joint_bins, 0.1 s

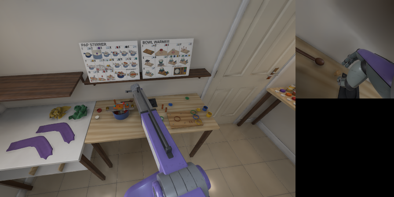R joints 8 82 229 -20 -47 27, 856 -141 112, 1 -6 -100, 89 -45 4, 38, tips 15 21 122, 23 74 123, 7 74 123, -8 32 78, -18 32 70. Torso joints 708. Base. Camera 32 135 892, 66 -31 -69, -43 -90 0

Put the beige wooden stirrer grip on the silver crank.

131 126 132 135 132 116 104 128 128 128 128 128 128 128 128 128 128 128 128 128 128 128 128 128 128 128
